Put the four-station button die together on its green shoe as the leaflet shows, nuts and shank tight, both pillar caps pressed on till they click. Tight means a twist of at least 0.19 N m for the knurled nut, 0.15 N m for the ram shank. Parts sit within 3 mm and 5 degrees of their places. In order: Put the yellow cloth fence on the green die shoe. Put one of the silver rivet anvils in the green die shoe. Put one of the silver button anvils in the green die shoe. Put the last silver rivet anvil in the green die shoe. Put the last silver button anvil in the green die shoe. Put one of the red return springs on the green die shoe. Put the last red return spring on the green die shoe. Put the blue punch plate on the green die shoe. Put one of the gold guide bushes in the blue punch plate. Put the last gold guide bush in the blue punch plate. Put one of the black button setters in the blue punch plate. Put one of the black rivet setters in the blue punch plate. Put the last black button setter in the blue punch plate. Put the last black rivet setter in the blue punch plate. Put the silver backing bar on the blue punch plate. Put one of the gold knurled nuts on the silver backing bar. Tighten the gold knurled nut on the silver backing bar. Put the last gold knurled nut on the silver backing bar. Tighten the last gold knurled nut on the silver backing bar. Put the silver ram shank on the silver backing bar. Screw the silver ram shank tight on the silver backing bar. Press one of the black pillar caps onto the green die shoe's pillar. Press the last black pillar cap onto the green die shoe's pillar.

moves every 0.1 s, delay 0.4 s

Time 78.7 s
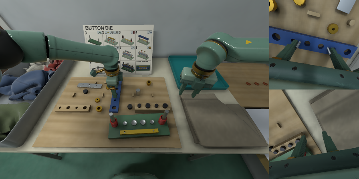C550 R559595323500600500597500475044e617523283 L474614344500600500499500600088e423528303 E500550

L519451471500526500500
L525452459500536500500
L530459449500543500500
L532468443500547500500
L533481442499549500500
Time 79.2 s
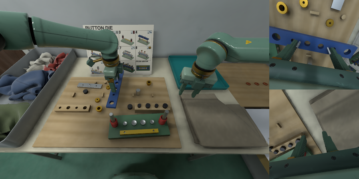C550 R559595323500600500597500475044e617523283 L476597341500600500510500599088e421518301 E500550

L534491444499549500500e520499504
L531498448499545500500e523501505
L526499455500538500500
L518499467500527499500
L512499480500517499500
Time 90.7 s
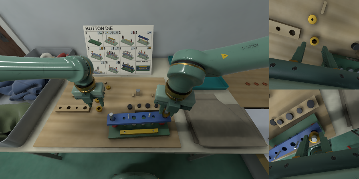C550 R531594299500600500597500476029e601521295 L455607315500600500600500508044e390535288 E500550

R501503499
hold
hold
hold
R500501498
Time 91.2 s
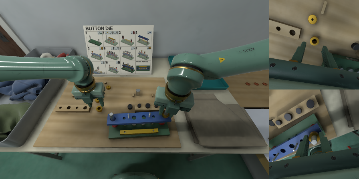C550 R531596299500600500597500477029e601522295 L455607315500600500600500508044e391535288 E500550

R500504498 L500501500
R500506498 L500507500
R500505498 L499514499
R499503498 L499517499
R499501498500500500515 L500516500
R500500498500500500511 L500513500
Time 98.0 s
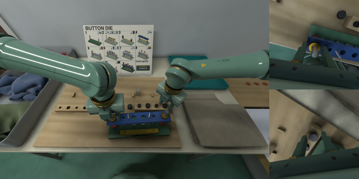C550 R537611317500600500570500428040e603534296 L478598295500600500600500509040e408525298 E500550

L500499500
L501495500
R499498499 L501489500
R500494499 L500480499
R500488498 L498473500
R501480498 L497473503
R501472498 L496478510500499500488
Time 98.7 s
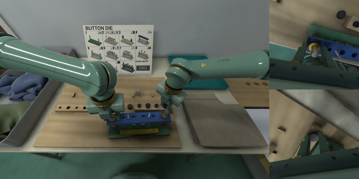C550 R537611317500600500570500428022e603534296 L478597295500600500600500509040e408524298 E500550

R498462497 L492487524500496500500
R493454494 L489496538500494501500
R482451487 L485506549500493501500
R471453480 L484513555500492500500
R460463472500501500500 L484520553501492500500
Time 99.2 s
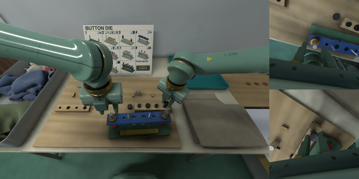C550 R537603317500600500570500428022e604529294 L477585297501600500600499509029e406516295 E500550

R453474468 L486523547501492500500
R455486469 L490518534501494500500
R463495474499501500500 L494510521
R475505482 L497504509
R486512490
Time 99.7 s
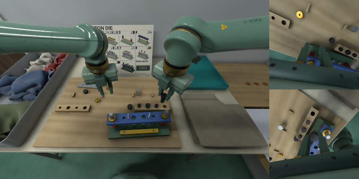C550 R526581309500600500569500428022e597517296 L470589321500600499598500522028e404523295 E500550

R495519496 L500500500501499500500
R499521498 L501499500
R500516499
R500509499
R500503500
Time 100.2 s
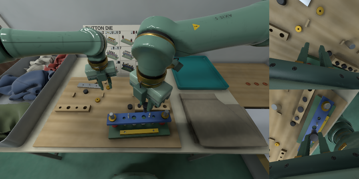C550 R510579297500600499568499427022e581516302 L466594332500600499596500527028e405528296 E500550

hold
hold
hold
R500503499
R499505499
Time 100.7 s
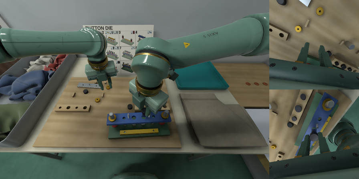C550 R510587297500600499568499427022e581520303 L467594332500600500596500528028e405527296 E500550

R500506499
R500505499
R501504499
R501503499
R501503500
R500503500
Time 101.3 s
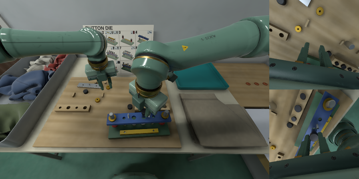C550 R509589297500600499568499427022e580521303 L467594332500600500596500528028e405527296 E500550

hold
hold
hold
R501505499
R501510499
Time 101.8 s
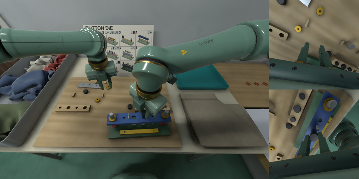C550 R510591297500600499568499427022e581523304 L467594332500600500596500528028e405527296 E500550

R501513500
R500513500
R499510500
R499506499
hold
R500501499500500500515
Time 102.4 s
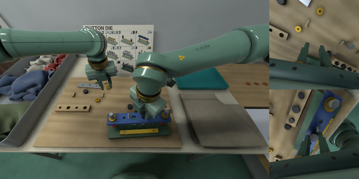C550 R510595297500600499568500427022e580525304 L467594332500600500596500528028e405527296 E500550

R500501500500500500512
hold
hold
R501499499
hold
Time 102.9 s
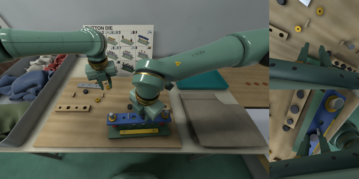C550 R510598297500600499568499427037e579527305 L467594332500600500596500528028e405527296 E500550

R500498499
R500494500
R500489500 L501500499
R500480499 L506499497
R501472499 L514499493e510495504
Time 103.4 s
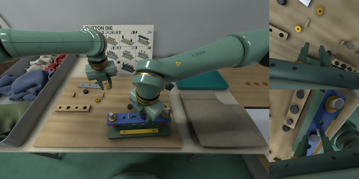C550 R510598297500600499568500427034e580527305 L467594332500600500596500528028e405527296 E500550

R509464500 L529500488e520493508
R521463501500501500504 L542502483
R539472503500503500500 L552506480
R553483505500504500500 L556511478
R564493507500504500500 L554517479
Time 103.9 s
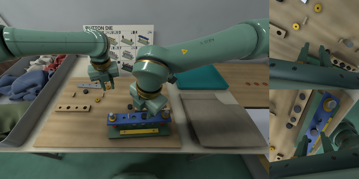C550 R510588297500600500568500427034e581522304 L471594330500600500596500528028e407527297 E500550

R570498507500505499500 L547519481
R568500506500505499500 L534515487
R561500505500504499500 L521509492
R544499504 L509504497
R527499503499502499500
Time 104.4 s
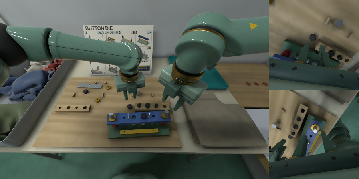C550 R535578300499600500564501423038e603516292 L498600320500600500596500528028e427527304 E500550

R512500502
R504500501
hold
hold
L499503499
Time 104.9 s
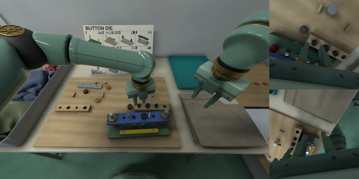C550 R559578303499600499559500420038e624519273 L505604317500600500596500528028e437530306 E500550

L499508498
L499512499
L500513500
L500512500
L501509500
L501505500
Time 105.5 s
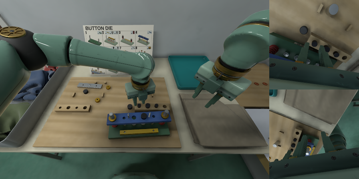C550 R559578303500600499559500420038e625519272 L505606317500600500596500528028e436532306 E500550

L501502500500500500472
hold
hold
hold
hold
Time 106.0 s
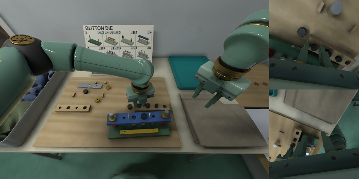C550 R559578303500600499559500420038e625519272 L506611317500600500596500528028e437535306 E500550

L500495499
L499489500
L499479500
L499470500
L499462497500497500500
L497456493500494500500e496465495
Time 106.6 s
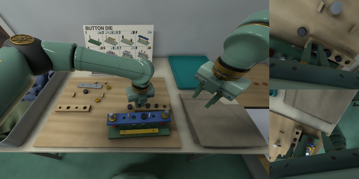C550 R559578303500600499559499420038e625519272 L506610317500600500596500528016e437535306 E500550

L491451485500485500500e491456491
L484450476499475501500e483450486
L477459467499465501500e478451481
L474472461499459500500e478455478
L475488464499462500500
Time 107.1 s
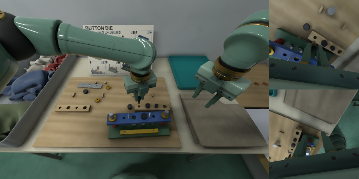C550 R559578303500600499559499420038e624519272 L505592316500600501594499534016e435523304 E500550

L478498472499468501500
L485507482499479501500
L492512489499489500500
L496519496499495500500
L497522499
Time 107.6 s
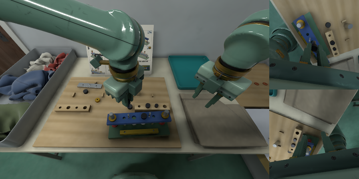C550 R559577303500600499559500420038e625519272 L493577299501600501556499583016e425500295 E500550

L499517500
L500509500
L500503500
hold
hold
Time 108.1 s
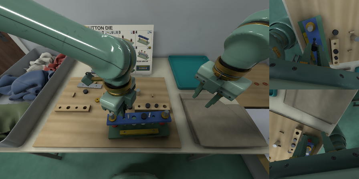C550 R559578303500600499559499420038e625519272 L490585295500600499542501591016e423500295 E500550

L499503500
L499506500
L500506500
L500505500
L500504500
L500503500
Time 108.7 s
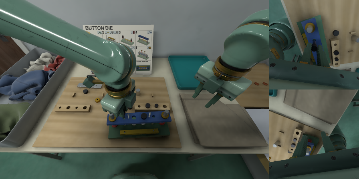C550 R559577303500600499559500420038e625519272 L490587295500600500543500590016e424502296 E500550

L500503499
L499503499
hold
hold
hold
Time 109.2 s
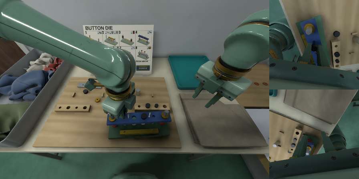C550 R559577303500600499559500420038e625519272 L490590296500600500543500591016e424504297 E500550

L500504500
L500509500
L500512500
L501511499
L501509499
L500506499
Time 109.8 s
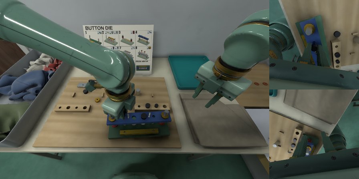C550 R559577303500600499559500420038e625519272 L489592296500600500543500590016e424505297 E500550

L500503499
L500501499500500500515
L500500500500500500512
hold
hold
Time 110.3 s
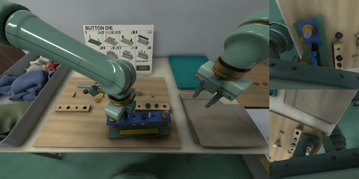C550 R559577303500600499559500420038e625519272 L490597296500600500543500591016e426509299 E500550

hold
L500499499
R499499500
R494499502 L500495499
R487500504 L499490500
R474504508 L497480502
R461511513 L493471505500499500514
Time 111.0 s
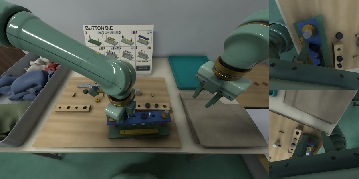C550 R559577303500600499559500420038e625519272 L490597295500600500542500591028e426509299 E500550

R449525518 L483464515500497500500
R441538522 L473461527500495500500
R440542522 L462468538500494500500
R445540520 L453479545500493500500
R456533515 L449497548500492501500
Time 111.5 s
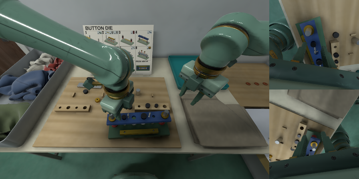C550 R546581307500600499559499420038e616519282 L488588297500600500542500591042e423504296 E500550

R468526511 L450514550500491501500e474519495
R483517506 L452533550500491501500
R493509502 L453545550501491501500
R498503500 L454546550501491501500
L456541550501492501500
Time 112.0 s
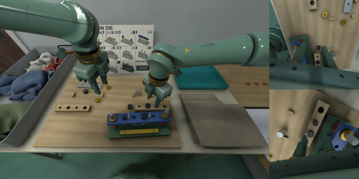C550 R519600317501600498559498420038e590529302 L466577319501600500530500595042e404503288 E500550

L458534548501492501500
L463528542501493501500
L473519530501495500500
L483512519502497500500e506509505
L492505509502498501500
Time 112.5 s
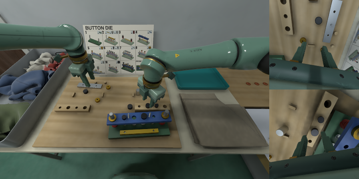C550 R516604318500600499559499420038e585532304 L442598345500600499515501599042e398520291 E500550

hold
R500500499 L500501500
hold
R500500499
R501504499
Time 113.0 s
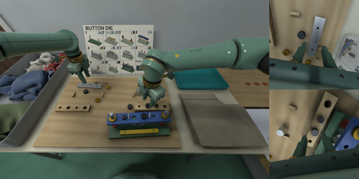C550 R516604318500600499559500420038e585532304 L431605356500600500508500600042e401528294 E500550

R502508499
R501511499
R501512499
R500511499
R500508499
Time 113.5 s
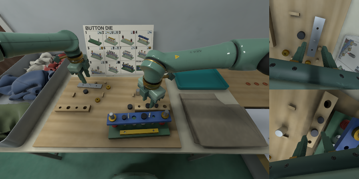C550 R516605318500600499559499420038e585533304 L431606356500600500508500600042e401529294 E500550

R499504499
R499502498501500500462
hold
hold
hold
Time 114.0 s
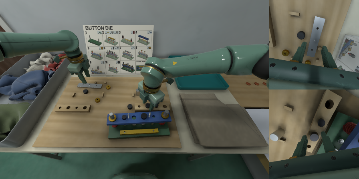C550 R516611317500600499559499420038e585536304 L431606356500600500508500600042e401528294 E500550

R501499500
R501495499
R500488499
R500478499
R499470500
R498462497
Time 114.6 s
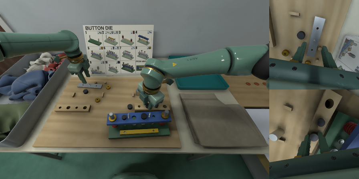C550 R516611317500600500559500420023e585536304 L431606356500600500508500600042e401528294 E500550

R495458493
R485458481
R475464469
R470479462
R470494460
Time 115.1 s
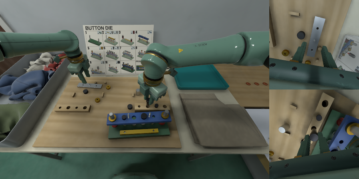C550 R516597316500600500559500420023e585529303 L431606356500600500508500600042e401528294 E500550

R477503469
R486505480499501500500
R493503491
hold
hold
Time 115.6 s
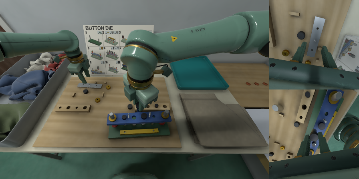C550 R503585300500600500559500420023e576521304 L431606356500600500508500600042e401529294 E500550

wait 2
R499503499
R499507498
R499507499
R500505500
R500503500
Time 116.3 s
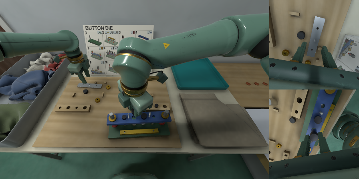C550 R500586296500600499559499419023e571522305 L431606356500600500508500600042e401528294 E500550

R500503499
R499503499
R500503499
hold
hold
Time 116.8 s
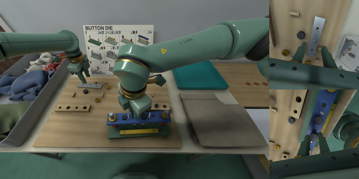C550 R500590296500600499559499419023e571524306 L431606356500600500508500600042e401528294 E500550

hold
R500504499
R499509499
R499512499
R500512500
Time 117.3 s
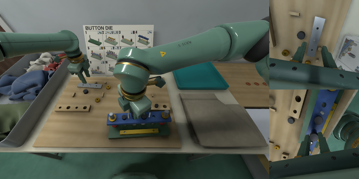C550 R500591296500600500559500419023e570525306 L431606356500600500508500600042e401528294 E500550

R500510500
R501506499
R501503499
R500501500500500500514
R500500500500500500511
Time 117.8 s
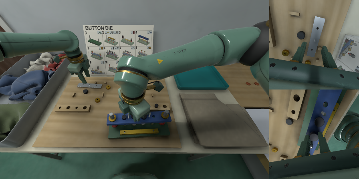C550 R499596296500600499559499419023e570527306 L431606356500600500508500600042e401528294 E500550

R500500500
hold
hold
hold
R500499499
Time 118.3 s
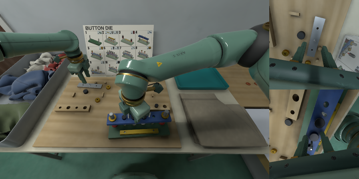C550 R500598296500600499559499419034e570529307 L431606356500600500508500600042e401528294 E500550

R500494499
R501488499
R503480500
R506474502
R514474510
R523482518
R535498527
